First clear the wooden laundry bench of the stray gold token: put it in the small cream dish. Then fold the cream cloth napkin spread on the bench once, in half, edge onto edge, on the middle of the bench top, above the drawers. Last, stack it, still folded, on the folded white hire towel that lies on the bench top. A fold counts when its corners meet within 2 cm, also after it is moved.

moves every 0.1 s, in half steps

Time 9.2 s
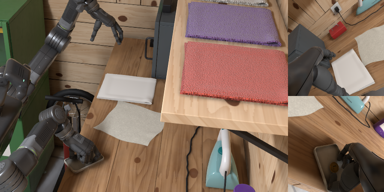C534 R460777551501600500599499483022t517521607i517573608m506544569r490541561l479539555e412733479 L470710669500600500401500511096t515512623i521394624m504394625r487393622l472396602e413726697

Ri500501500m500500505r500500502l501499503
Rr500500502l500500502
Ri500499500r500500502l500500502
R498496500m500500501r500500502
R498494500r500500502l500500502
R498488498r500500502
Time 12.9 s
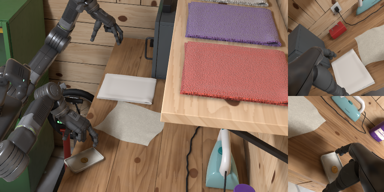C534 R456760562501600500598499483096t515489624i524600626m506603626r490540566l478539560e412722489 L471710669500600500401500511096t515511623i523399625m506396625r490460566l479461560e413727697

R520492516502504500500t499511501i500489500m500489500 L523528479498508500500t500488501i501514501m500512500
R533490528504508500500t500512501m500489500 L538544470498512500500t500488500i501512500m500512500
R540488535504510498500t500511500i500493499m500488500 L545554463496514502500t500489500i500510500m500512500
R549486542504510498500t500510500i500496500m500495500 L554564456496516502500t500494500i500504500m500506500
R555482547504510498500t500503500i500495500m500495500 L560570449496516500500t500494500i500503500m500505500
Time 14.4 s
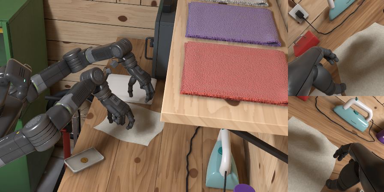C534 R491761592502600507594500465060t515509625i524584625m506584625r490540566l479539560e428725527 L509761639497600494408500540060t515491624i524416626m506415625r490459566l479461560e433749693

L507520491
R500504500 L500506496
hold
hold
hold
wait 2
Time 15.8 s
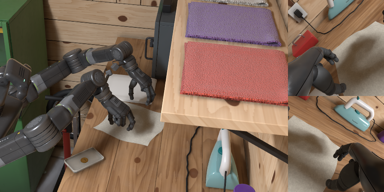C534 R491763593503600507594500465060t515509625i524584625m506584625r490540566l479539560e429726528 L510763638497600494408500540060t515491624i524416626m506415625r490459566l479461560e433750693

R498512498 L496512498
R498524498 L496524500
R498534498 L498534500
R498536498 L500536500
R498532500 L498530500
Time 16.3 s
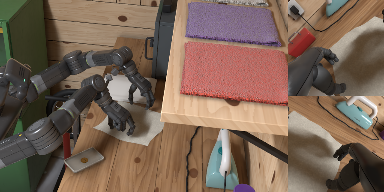C534 R491770593503600507594500465060t515509625i524584625m506584625r490540566l479539560e431729527 L510770638497600494408500540060t515491624i524416626m506415625r490459566l479461560e432753695

R498524500 L496522500
R498516498e502504500 L496514498
R498508498 L498508498
hold
R498504498m500501501
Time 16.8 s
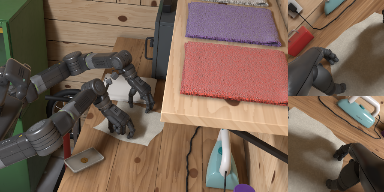C534 R492773593503600507594499465060t515509625i524584625m507584625r490540566l479539560e431730526 L510773638498600494408501540060t515491624i524416626m506415625r490459566l479461560e432755696

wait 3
L498504498m501500501
hold
Rt500501500m499502502
hold
hold
Rt500505500i500495500m500495500 Lt500495500i500504500m500505500
hold
Rt500505500i500495500m500495500 Li500505500
R496506500t500504500i500495500m500495500 Lt500495500i500505500m500505500
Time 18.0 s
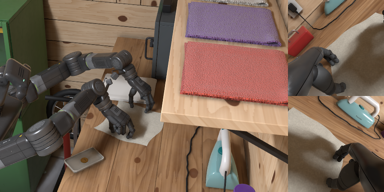C534 R492773593504600507594499465052t515513625i524579625m507580625r490540566l479539560e431730526 L510773638498600494408501540054t515489624i524420626m506419625r490459566l479461560e432755696

Rt500504500i500495500m500495500 Li500505500m500505500
Rt500504500i500495500 Lt500495500i500505500
Rt500504500i500495500m500496501 Li500505500m500505500
Rt500505500i500495500m500496501 Lt500495500i500506500
Rt500505500i500495500m500496501 Lt500495500i500506500m500504500
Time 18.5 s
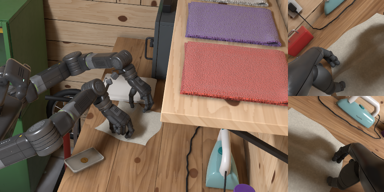C534 R492773593503600507594499465041t515517625i524571625m507575625r490540566l479539560e431730526 L510773638498600494408500540044t515486624i524428626m507426625r490459566l479461560e432755696

Rt500505500i500495500m499496501 Lt500495500i500506500m500504501
Rt500505500i500495500m499495500 Lt500495500i500506500m500504501
Rt500505500i500495500 Lt500495500i500506500m500505500
Rt499506500i500495500m500501500 Lt500495500i500506500m500505500
Rt500506500i500495500 Lt500494500i500506500m500505500
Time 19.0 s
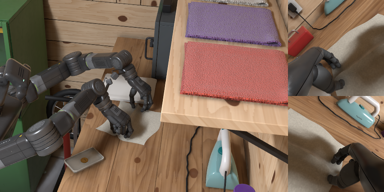C534 R492773593503600507594499465032t515520625i524564626m506571625r490540566l479539560e431730526 L510773638498600494408501540032t515481625i524437626m507431625r490459566l479461560e432755696

Rt500507500i500494500 Lt500494500i500506500m500505500
Rt500507500i500494500 Lt500494500i500506500m500505500
R500506498t500508499i500494499 L500506500t500493500i500506500m500505500
Rt499508499i500494500 Lt500493499i500507499m500505500
Rt499502499i500495500 Lt500492499i500507499m500505500
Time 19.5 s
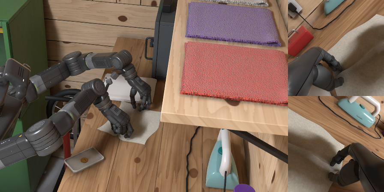C534 R491773593503600507594500465021t516528625i524555625m506573625r490540566l479539560e431730526 L510773638498600494408500540016t515474625i524447626m507439625r490459566l479461560e432755696

Ri500495500 Lt500493500i500506499m500505500
Ri499494499 Li500504499m500505500
Lt500494500m500505500
Rt500505499i499498499m500499500 Lt500499499m500505500
Rt501510498i499497498m500497500r500500497l500500498 Lm500505500
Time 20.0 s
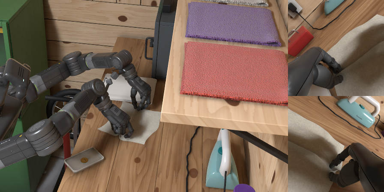C534 R492773593503600507594500465018t515528624i524549625m506572624r490540566l479539560e431730526 L510773638498600494408500540006t515470625i524452625m507445626r490459566l479461560e432755696

Rt501513497i499496498m500496499l501500497 Lm499506500
Rm500496500r500500497 Lm499506500
Ri499497499r500500497l501501497 Lt500496500i500499501m500501500
Rr500500497 L496506502t500491499i499501500m500501499r500500499l500500499
Rt500507498i498496499m500497500r500500497l500500498 Lt500486497i498504499m500503498r500500497l501500497
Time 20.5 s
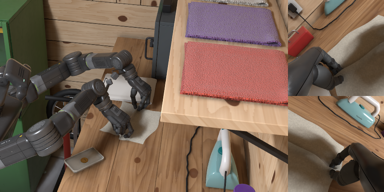C534 R492774593503600507594499465009t516534623i524548625m507570624r490540561l479539555e431730526 L510773638498600494408501540005t516471625i524452625m507449625r490459566l478461559e432755696

Rr500500497l500500498 Lt500484496i498506498m499506497
Rt500507498i499495498l500500498 Lm499507497r500500497l501499497
Rt501508498m499496500r500501497l500501498 Lr500500497l501500497
Lt499486496i498505498l500500498
Rl500501499 Lm500504498r500500497l500500498
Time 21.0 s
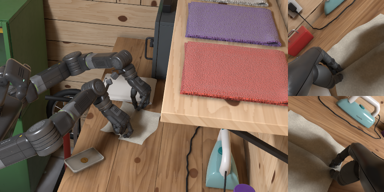C534 R492774593503600507594499465007t516535623i524548625m506568624r490541557l479540552e431730527 L510773638498600494408500540000t517467624i524453625m506453624r490460561l479461555e432755696

Rr500501499l500501499 Ll500500498
Ri498494498 Lr500500497l500499498
Rr499501499l500501499 Ll500499498
Rr499501499 Lr499499498
Rt500508498m500497500 Ll500499499
Rt500509498r500501500 Lr500499499l500499499
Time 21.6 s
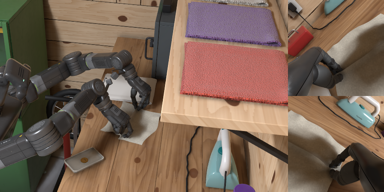C534 R492773593503600507594499465007t516535623i524548625m506567624r490542556l478542551e431730527 L510773638498600494408500540000t517467625i523453625m507453624r490459557l479459552e432755696

Ri498494498 Lr500499499
Rm500497499
Rt500509497m500497499 Lr500499499
Rt500509497i497493497 Lr500499499
hold
hold
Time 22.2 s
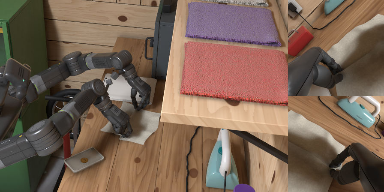C534 R491774593503600507594500465005t516536623i524548625m506564624r490543556l478542551e431730527 L510773638498600494408500540000t517467625i523453625m507453624r490457556l478459551e432755696

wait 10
R498502498t501513496i497490496m500497499
Rt501515495m500496499
hold
Rt501515495
Rm500498500
Rt502515495
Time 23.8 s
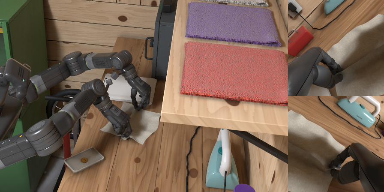C534 R491774593503600507594500465001t515538623i525548625m506560623r490543556l478542551e431730526 L510773638498600494408500540000t517467625i523453625m507453624r490457556l478459551e432755696

hold
Rt502515495m500498499
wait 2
R498490498t502514495i495491496m500499500 L498494500t500486496i498506497
R496478498t502512496i495492497 L494480499m499504498e500486496
R494462499500498500500i496492497m500500501 L492460499500498500500
R488448499500496500500t503511496 L486440498500496500500
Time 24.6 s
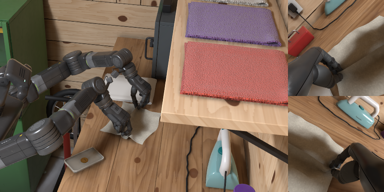C534 R491770593502600507594500465000t513539623i524549625m506559623r490543556l478542551e430728527 L509770638497600494408500540000t517466624i524452625m506453624r490457556l478459551e432753695

R484436496500494500500t503510497 L482426500500494500500
R484428496500492500500 L476418499500492498500
R480424496500492500500i497492497 L468418500500492498500
R472424497500492500500 L458422501500492500500e489462495
R462432496500492500500 L445434502500494500500e481466504
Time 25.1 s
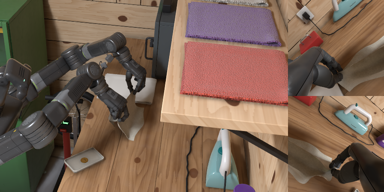C534 R487753593502600507596500471000t513539623i524549625m506560624r490543556l478542551e426722527 L503751639498600493406500534000t517465624i524452625m506453624r490457556l478459551e430745693

R452440494500492500500 L433446502500494500500
R448458494500492500500t503509497 L433466504500492500500
R450474496500494500500 L439480505500492502500
R458488495500494500500 L453492503502494502500
R468494494 L466496502502496500500
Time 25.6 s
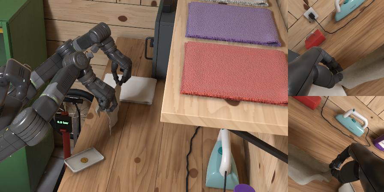C534 R475743592502600507597500477000t513539623i524549625m506560624r490543556l478542551e421716523 L488743640498600493404500528000t517465624i524452625m506453624r490457556l478459551e424741698

R482498496 L482498500500498500500
hold
L498498500
R498498498500498500500
hold
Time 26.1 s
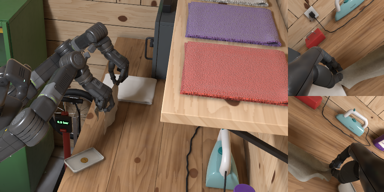C534 R474743592502600507598500478000t513539623i524549625m506560624r490543556l478542551e421716522 L486743640498600493404500527000t517465624i524451625m506454624r490457556l478459551e423742699

hold
hold
hold
hold
hold
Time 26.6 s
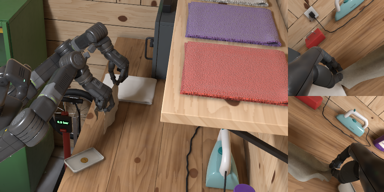C534 R474743592502600507598500479000t513539623i524549625m506560624r490543556l478542551e421716522 L486743640498600493404500527000t517465624i524451625m506454624r490457556l478459551e423742699

hold
hold
hold
R507506495 L506506497
R517516492 L517516494
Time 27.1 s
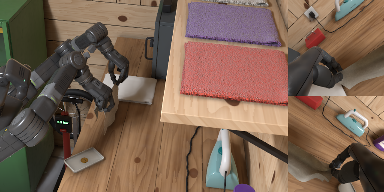C534 R474743592502600507598500479000t513539623i524549625m506560624r490543556l478542551e421716522 L486743640498600493404500527000t517465624i524451625m506454624r490457556l478459551e423742699

R529530489 L531530490
R540540487 L540538487
R546542485 L544540487
R548540486 L546538487e518510488
R546538485 L548536488
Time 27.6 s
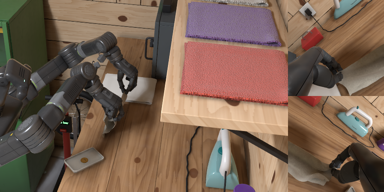C534 R484753589501600507598500479000t513539623i524549625m506560624r490543556l478542551e425722520 L496753637498600493404500527000t517465624i524451625m506454624r490457556l478459551e428745696

R548536486 L548534486
R550538484 L550536486
R552536484 L550534486
R550536484 L550534486
R548534484 L548534486
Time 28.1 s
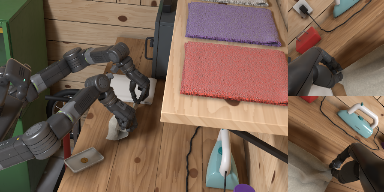C534 R497763586501600507598500479000t513539623i524549625m506560624r490543556l478542551e430729521 L510763634498600493404500527000t517465624i524451625m506454624r490457556l478459551e434748691

R548534486 L546534487
R546532485 L546530487
R538526488 L535524490
R525518491 L525516493e514502482
R511508493
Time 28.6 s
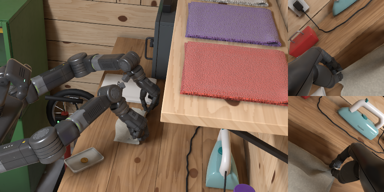C534 R508770583501600507598500479000t513539623i524549625m506560624r490543556l478542551e434735523 L520770631498600493404500527000t517465624i524451625m506454624r490457556l478459551e439751685

L502498498
Li498508497
hold
R498498498
hold
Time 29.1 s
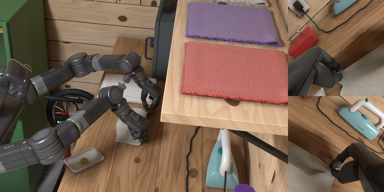C534 R509771583502600507598500479000t513539623i524549625m506560624r490543556l478542551e434735523 L521771631498600493404500527000t517465624i525451625m506454624r490457556l478459551e439750685

hold
R494486499m500500499 L488488501500498500500
R488474501502498500500 L479478504
R481460504502496500500 L469464506500496500500
R475452505500494500500 L461456507500494500500
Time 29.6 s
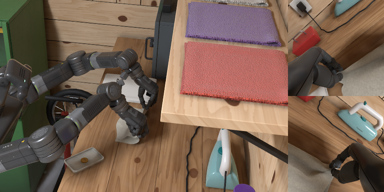C534 R507765584501600507598500480000t513539623i524549625m506560623r490543556l478542551e433733523 L517766632498600493403500525000t517465624i525451625m506454624r490457556l478459551e437749686

R471448505500494500500 L457452509m500504499
R467450504500494500500 L457450509500496500500
R463456504500496500500 L457452507500494500500t499487496
R459458503500496500500 L455454505502494500500
R459462503500494500500 L455458505502496500500e483480510
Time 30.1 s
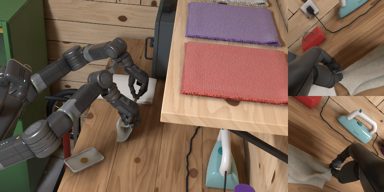C534 R498754585501600507599500485000t513539623i524549625m506560623r490543556l478542551e429727522 L506755634499600493402500520000t517465624i525451625m506455624r490457556l478459551e433745690

R461466503500494500500 L457462505500496500500e483480510
R470476502500496500500 L465472504500496500500m499504498
R478484501500496500500e492490497 L475482503500496502500
R488492499
hold
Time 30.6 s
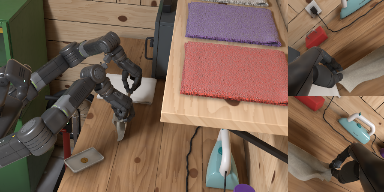C534 R493750586501600507599500488000t513539623i524549625m506560623r490543556l478542551e427724520 L500750635499600493402500517000t517465625i525451625m506455624r490457556l478459551e430741692

hold
hold
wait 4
R498498498 L498498498
R502508498 L502508498
R508520497 L508520497
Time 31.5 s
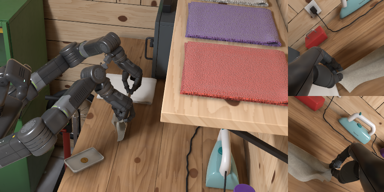C534 R493751586501600507599500488000t513539623i524549625m506560623r490543556l478542551e427724520 L501751635499600493402500517000t517465625i525452625m506455624r490457556l478459551e430742692

R517532494 L517532496
R521538492 L521538494
R523540493 L523540495
R523540495 L523538495
R525536495 L525536495
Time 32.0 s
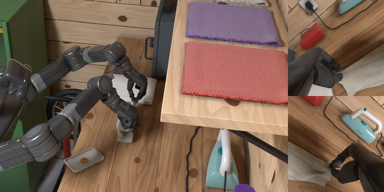C534 R499760585501600507599500488000t513539623i524549625m506560623r490543556l478542551e430729520 L506760634498600493402500517000t517465625i525452625m506455624r490457556l478459551e432746692

R527536493 L529536495
R531534492 L531534494
R533532492 L531532494
R527526493 L527526493
R519518494 L521518496
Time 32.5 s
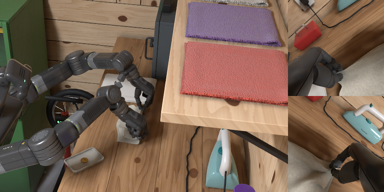C534 R507769584501600507599500488000t513539623i524549625m506560623r490543556l478542551e433735521 L514769633498600493402500517000t517465625i525452625m506455624r490457556l478459551e435750690

R509508495 L510506497
hold
R498498498
hold
hold
R492486497 L490490499e496492502
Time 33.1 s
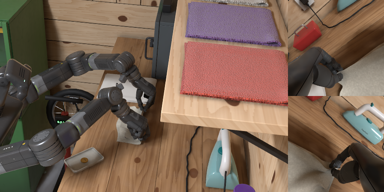C534 R508771584501600507599500488000t513539623i524549625m506560623r490543556l478542551e434736521 L516770633499600493402500517000t517465625i525452625m506455624r490457556l478459551e436751689

R486474498500498500500 L480478500500498500500
R478458499 L470462500
R472454501500496500500 L462454501500496498500
R468450500 L459450503
R466450500500496500500 L459450503500496500500
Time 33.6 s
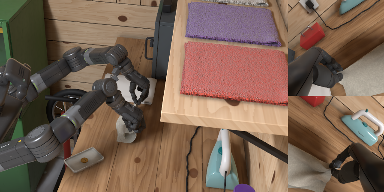C534 R502761584501600507600500490000t513539623i524549625m506560623r490543556l478542551e431731521 L508761634500600493401501515000t517465625i525452625m506455624r490457556l478459551e433747691

R462452499 L458452501
R460454501500496500500 L458452501502496500500
R460460501 L457456503502496500500
R462464501500496500500 L459460503
R470472500 L468470502500498502500e487484505
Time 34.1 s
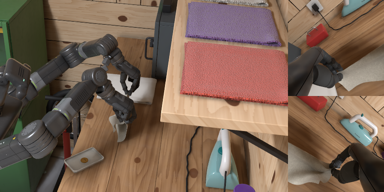C534 R494751585501600507600500493000t513539623i524549625m506560623r490543556l478542551e427725518 L499752635500600494401500512000t517465625i525452625m506455624r490457556l478459551e430742693

R478480499 L478478499
R488490497500498500500 L488490499500498500500
hold
R498498498
hold
hold
